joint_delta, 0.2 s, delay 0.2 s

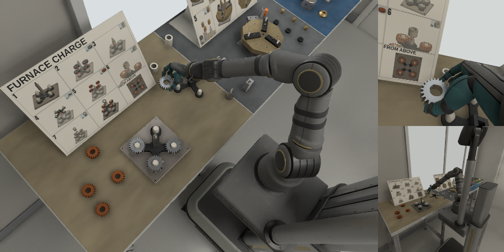R joints 42 28 42 114 109 -1 -90, 564 26 72, 18 47 -87, 94 -35 1, 34, tips 12 6 105, 12 69 105, 5 37 53. Torso joints 529. Base. Camera 192 429 912, 21 -36 -91, -73 -68 10

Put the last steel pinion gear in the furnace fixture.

R357366454633605577459485t502522497i502477496m500500500 B500500500
